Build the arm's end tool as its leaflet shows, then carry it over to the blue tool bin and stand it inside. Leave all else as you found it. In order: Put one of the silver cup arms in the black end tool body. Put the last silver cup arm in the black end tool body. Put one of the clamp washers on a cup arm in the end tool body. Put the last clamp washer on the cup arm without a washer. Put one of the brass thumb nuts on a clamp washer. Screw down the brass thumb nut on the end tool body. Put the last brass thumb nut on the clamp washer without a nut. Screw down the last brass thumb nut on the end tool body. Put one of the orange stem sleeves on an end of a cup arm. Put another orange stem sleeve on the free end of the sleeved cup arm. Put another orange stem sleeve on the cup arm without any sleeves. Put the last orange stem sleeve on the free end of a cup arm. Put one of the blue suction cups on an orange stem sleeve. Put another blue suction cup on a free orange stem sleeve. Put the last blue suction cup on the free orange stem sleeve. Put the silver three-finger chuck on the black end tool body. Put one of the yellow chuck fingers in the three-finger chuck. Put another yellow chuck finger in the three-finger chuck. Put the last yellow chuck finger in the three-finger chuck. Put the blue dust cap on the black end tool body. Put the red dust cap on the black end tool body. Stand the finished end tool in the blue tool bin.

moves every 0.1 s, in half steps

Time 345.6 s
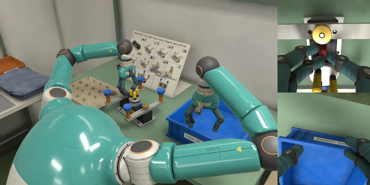C531 R548649439504600505409501542067t500457645i512541647m488541647e575615371 L479667529504599491582502557007t500514644i512484647m488495644e404625543

R423510593506456500500e507504618 L490462503489490489500t500501501i500501500m500493502
R426512596506458500500 L494476500492494492500t500502501m500492502
R428514596506458500500 L496486501495496495500t500503501m500492502
R431514597506456500500 L498496501i500499500
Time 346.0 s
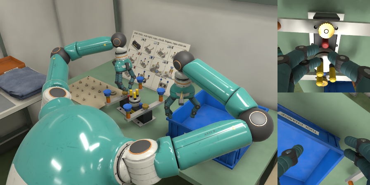C531 R534651457502600509401501514067t500457645i512541647m488542647e574617398 L478661529511598485579501561011t500515645i512485647m488488645e399623542

R431512597506456500500 L501498502m500497501
R428514596506458500500e463510603
R426516594506458500500e456506597 L500500500
R428516596507458502500 Lm500499500
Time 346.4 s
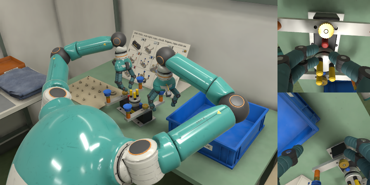C531 R518654479498599513402500482067t500457645i512541647m488542647e566619421 L478660529511598484579501561015t500517645i512484647m488485646e399623542

R430516595507458502500
R430512593507458502500
R432508587505460503500
R446504568505470503500
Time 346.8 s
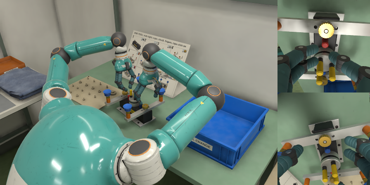C531 R502657499492599514413500452067t500457645i512541647m488542647e553622440 L478660529511598484579501561016t500517645i512484647m488484646e399623542

R463506549504478501500
R481504528504486501500
R490502515502494501500
hold
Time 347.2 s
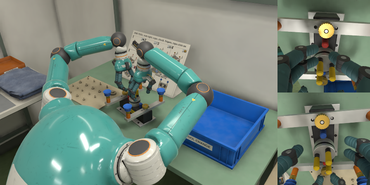C531 R494658509489598515421500439067t500457645i512541647m488542647e547623445 L478660529511598484579501561016t500517645i512484647m488484646e399623542

hold
hold
Lt500509500i500491500m500491500
R500500500500498500500 Lt500518500i500483500m500483500
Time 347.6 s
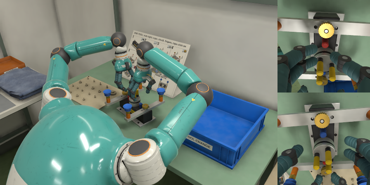C531 R494658509488598515421500439067t500457645i512541647m488542647e547623445 L478660529511598484579501561025t500522645i512479647m488480646e399623542

Re503492495 Lt500524500i500476500m500476500
R500500500500500500500
hold
R500500500
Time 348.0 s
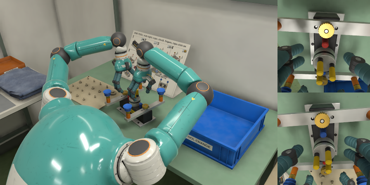C531 R494658509488598515421500438067t500457645i512541647m488542647e547622445 L478660529511598484579501561065t500542645i512460647m488460646e399623542

hold
hold
R500506500 L502506499
R501516502 L504516499
R499534504 L508532498501500498500
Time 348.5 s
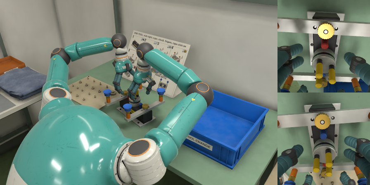C531 R494661509488598515421500438067t500457645i512541647m488542647e547623445 L478663529511598485579501561067t500543645i512458647m488459646e399623542

R498554507 L511550495
R496570509 L512564493
R494580510502498499500 L514572490500498500500
R492574510 L510568491
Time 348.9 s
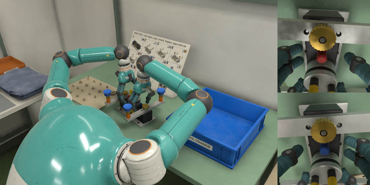C531 R493676511488598515422501438067t500457645i512541647m488542647e547631446 L481677528512598485579500562067t500543645i512458647m488459646e400629543

R491560506 L504554493
R493540504 L501538496
R495524503 L501522496
R499512504 L501512498
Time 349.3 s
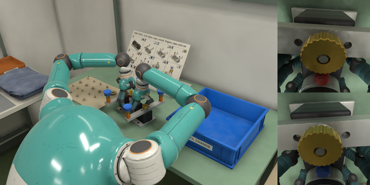C531 R492684512488598516422501438067t500457645i512541647m488542647e547637447 L482684526512598485579500562067t500543645i512458647m488459646e400632543

hold
hold
R499500498
hold
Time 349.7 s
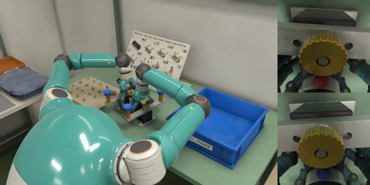C531 R492684512488598516422501438067t500457645i512541647m488542647e547637447 L482685526512598485579500562067t500543645i512458647m488459646e400632544

R500500500
Rt500505500i500495500m500495500 Lt500495500i500505500m500505500
hold
Rt500505500i500495500m500495500 Lt500495500i500505500m500505500
Rt500505500i500495500m500495500 Lt500495500i500505500m500505500
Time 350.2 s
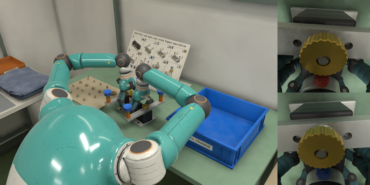C531 R492684512488598516422501438058t500462645i512537647m488537647e547637447 L482685526512598485579500562059t500538645i512462647m488462646e400632544

Rt500505500i500495500m500495500 Lt500495500i500505500m500500501
Rt500505500i500495500m500495500 Lt500495500i500499500m500499500
Rt500505499 Lt500495500i500499500
Rt500518496i500486497m500487497 Lt500495499i500506499m500506499
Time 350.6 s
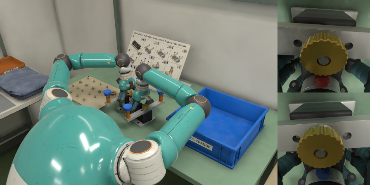C531 R492684512488598516422501438053t500465645i512535647m488534647e547637447 L482685526512598485578500562054t500533645i512462647m488462647e400632544

Rt500530490i500477494m500477494 Lt500483495i500518496m500516497
Rt500533488i500473493m500474493 Lt500471489i500527493m500526494
Rt500534487i500472492m500473492 Lt500468488i500528493m500527494
Lt500468487i500529492m500527493
Rt500533488 Lm500527493
hold
Lt500468488
hold
hold
L500498500
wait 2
R502492499 L502490499
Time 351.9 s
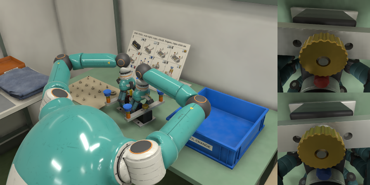C531 R492685512488598516422501438050t500467645i512533646m488533646e547637447 L482685526512598485579500562049t500531645i512465646m488465646e400632544

R502482501 L503480497
R502464499 L503462497
R498444499 L501442496e501470498
R495428497 L500426494
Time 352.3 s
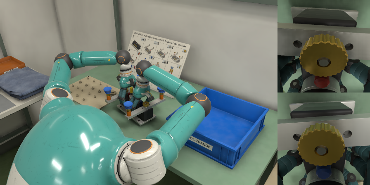C531 R492680512488598515422500438050t500467645i512533647m488533646e546635447 L482679526512598485578500562049t500532645i512465646m488465646e401630543

R497408497 L499408496
R498400499e488444503 L499400498
R501400498e493442496 L503398495
R521412486e507454486 L523410486
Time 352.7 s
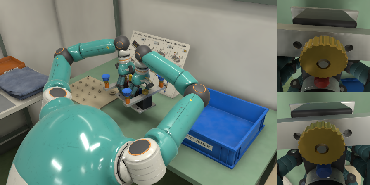C531 R492662512488598515422501438050t500467645i512533647m488533646e545624447 L482661526512598485579500562049t500531645i512465646m488465646e403623543

R543424476e525464470 L547424475
R568450467e542480458 L571450464
R583472463500498500500e551494451 L586470458500498500500
R590486464500496500500e554504446 L588484456500496500500
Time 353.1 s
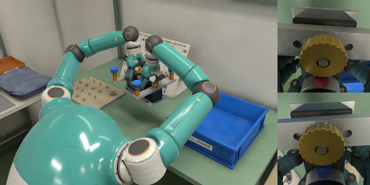C531 R506651506488598516422501437050t500467645i512533647m488533646e553620439 L495651520512598485578500562049t500532645i512465646m488465646e420620542

R589490462500496500500e551510445 L584486457499496498500
R589490460500496500500e548508441 L582488457499496498500
R590492457500496500500e546506438 L584490457499496498500
R589494460500496500500e539508444 L586490456499496498500
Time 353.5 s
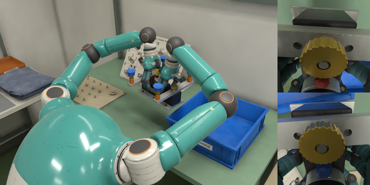C531 R525651498487598515424500435050t500467645i512534647m488533646e563622427 L514651511512598486576500565049t500532645i512465646m488465646e439619538

R585492463e533506446 L584488459499496498500
R586492465499496498500e528504449 L584490459500496500500
R588488464e524498450 L584486459
R587494462500496500500e522502451 L583488453499496498500
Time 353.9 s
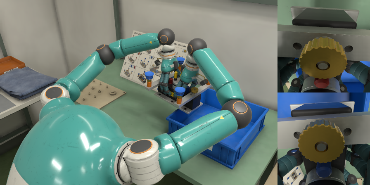C531 R544651490487598515426500432050t500467645i512534647m488533646e570624415 L533650503512598486574501567049t500532645i512465646m488465646e457617528

R587494462e520506451 L582488451
R583494463499498498500e515498457 L583490453501498498500
R579492464499498498500e512494460 L584494457501496498500
R574490468502498499500e509482462 L579496462t500467487i500527493m500525493
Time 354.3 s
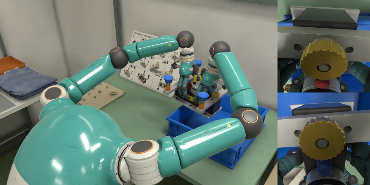C531 R563652482486598514428500430049t500467645i512534647m488534646e574624405 L551650494513598486572500570049t500532645i512466646m488466646e473615513

R567492472502496499500e506484467 L572500466499498498500
R551490476e504486476 L557496474
R536494480 L540496479501498498500
R524488487 L527492484501498498500
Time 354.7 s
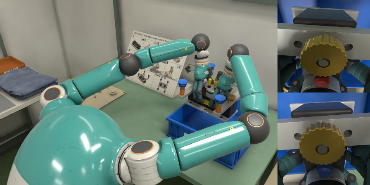C531 R576653476486598514429500429049t500467645i512534647m488534646e575623399 L564652489513598486571500570049t500532645i512466647m488465646e484615495

R514488492499498498500 L516490490
L507492494
hold
R494488502
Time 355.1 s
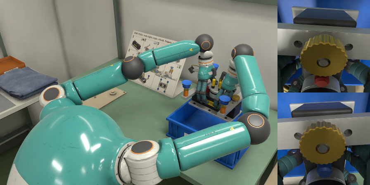C531 R579653475487598513430500429049t500467645i512534647m488533646e575623399 L567652488514598486571500571049t500532645i512466647m488465646e487614487

hold
R494490500
R494498500 L495498497
R494508500 L493508498
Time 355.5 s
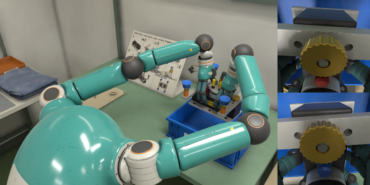C531 R579653475487598513430500429049t500467645i512534647m488534646e575623399 L567652488514598486571500571049t500532645i512466647m488466646e487615489

R494520502 L494522500
R496530501502500501500 L498534501
R498542499 L498546501
R498552499 L497554497502500499500
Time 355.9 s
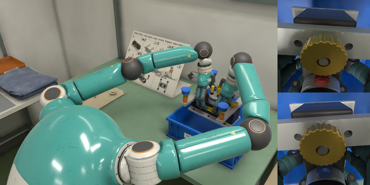C531 R579662475486598514430501429049t500467645i512534647m488534646e577628397 L567661488514598487571500571049t500532645i512466647m488466646e485620495

R498558499e504526484 L495560497
R498560499e503526489 L495562497
R497556497e503524487 L498558499
R495548497e502520491 L498548501
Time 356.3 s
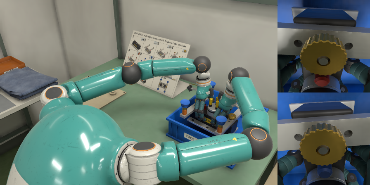C531 R579675475486598514430501429049t500467645i512534647m488534646e577634394 L567675488514598487570499571049t500532645i512466647m488466646e484628500

R495532497e501516496 L498532501
R496518499e500510500 L498516501
R496506499e499504498 L496506499
R495500497e500500500 L498498499
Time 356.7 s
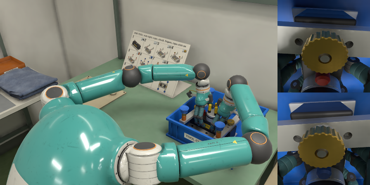C531 R579683475486598515430501429049t500467645i512534647m488533646e578637393 L567683488514598487571499571049t500532645i512466647m488466646e484631501

R497500497e501500496
Re501500496
hold
hold
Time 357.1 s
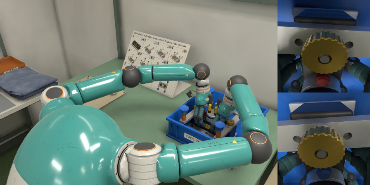C531 R579683475486598515430501429049t500467645i512533646m488533646e578637393 L567683488514598487571500571049t500532645i512466647m488466646e484632501

R499492498 L498490501500500500500
hold
hold
hold
R498490499500500500500 L498490499500500500500
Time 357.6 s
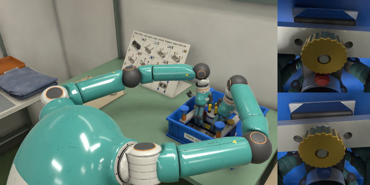C531 R579683475486598514430500429049t500467645i512533647m488533646e578637394 L567683488513598486571500571049t500532645i512466647m488466646e484632501

hold
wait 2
R498498499t500524493i500480495m500480495 L498498499t500476492i500520495m500518496
Rt500507499i500494499m500494499 Lt500493498i500506499m500505499
Rt500499500i500501500m500501500 Lt500501500i500499500m500499500
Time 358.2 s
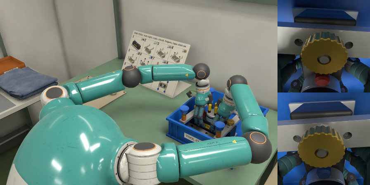C531 R579683475486598514430500429051t500466645i512534647m488533647e578637394 L567683488514598486571500571051t500533645i512465647m488465646e484632501

Rt500498500i500502500m500502500 Lt500502500i500498500m500498500
Rt500498500i500503500m500503500 Lt500502500i500497500m500497500
Rt500497500i500504500m500504500 Lt500504500i500496500m500496500
Rt500493500i500506500m500506500 Lt500508500i500494500m500494500
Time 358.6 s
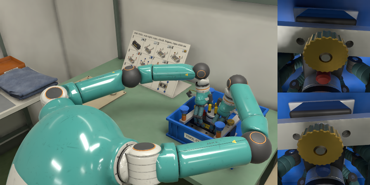C531 R578683475486598514430500429056t500463645i512536647m488536647e578637394 L566683488514598486571500571056t500536645i512463647m488463646e484632501

Rm500505500 Li500496500m500496500
Rt500496500 Lt500504500
Rt500499500
Ri500501500
hold
R502498499 L500498500
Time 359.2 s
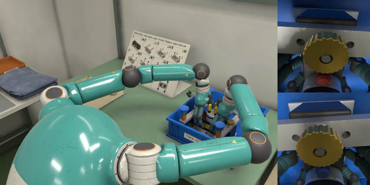C531 R579683475486598514430500429067t500457645i512541647m488541647e578637394 L566683488513598486571500571067t500543645i512459647m488458646e484632501

R501492498 L498492501502500499500
R503480495 L496478501
R507460494 L495458503
R510440491 L493438506
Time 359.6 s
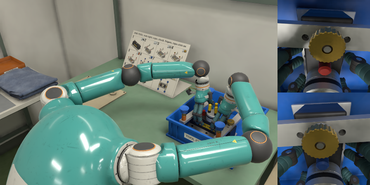C531 R580679474486598514430500429067t500457645i512542647m488541647e578635393 L566678488514598487571500571067t500543645i512459647m488458646e484629502

R510424491 L489424511
R511416489 L486416516
R515414486 L484414519
R520416480 L481416524
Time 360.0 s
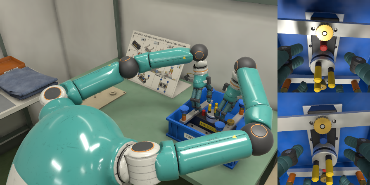C531 R582661472486598514430500429067t500457645i512542647m488541647e577628394 L563661491514598487571499571067t500543645i512459647m488458646e482620502

R532424471e495458491 L473424532
R542432462 L466436542
R541446460 L464452543
R534462466 L470464535
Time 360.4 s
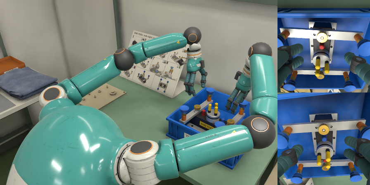C531 R590646464486598514430500429067t500457645i512542647m488541647e576620392 L556647500514598487571499571067t500543645i512458647m488458646e477613507

R524474475499500498500 L478476525
R516482481e497484488 L485482514
R508490490
L499498502
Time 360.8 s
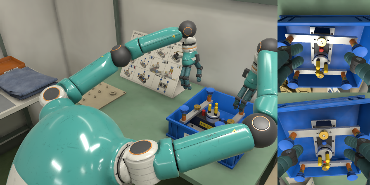C531 R594642460486598514430501429067t500457645i512542647m488541647e576618390 L553642503514598487571499571067t500543645i512458647m488458646e474611509

hold
hold
hold
hold
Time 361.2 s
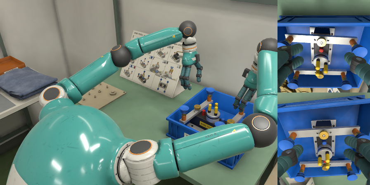C531 R594642460486598514430501429067t500457645i512542647m488541647e576618390 L553643503514598487571500571067t500543645i512458647m488458646e474611509

hold
hold
hold
hold
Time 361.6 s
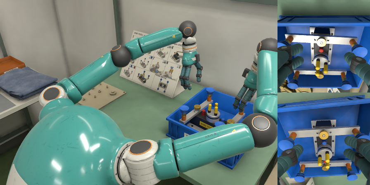C531 R594642460486598514430501429067t500457645i512542647m488541647e576618390 L553643503514598487571500571067t500543645i512458647m488458646e474611509

hold
hold
hold
hold
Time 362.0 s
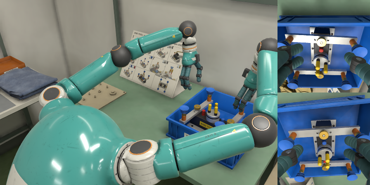C531 R594642460486598514430501429067t500457645i512542647m488541647e576618390 L553643503514598487571500571067t500543645i512458647m488458646e474611509

done
